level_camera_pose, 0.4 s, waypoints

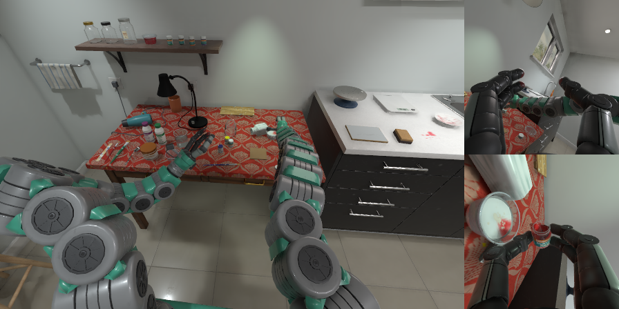R 270 646 977, 5 31 95, 1 -95 31, 21, tips 0 -20 145, 12 18 146, -12 19 147. L -88 434 580, 68 -50 54, 40 -37 -84, 55, tips 0 37 145, 12 -36 147, -12 -36 147. Camera 738, 0 67 74, 100 0 0
R567662494505531595501405531021t500500500i500500500m500500500 L478609395568450554540463416055t500500500i500500500m500500500

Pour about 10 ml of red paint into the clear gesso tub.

R567662494505531595501405531006t500517494i500487496m500486495 L478609395568450554540463416056t500501500
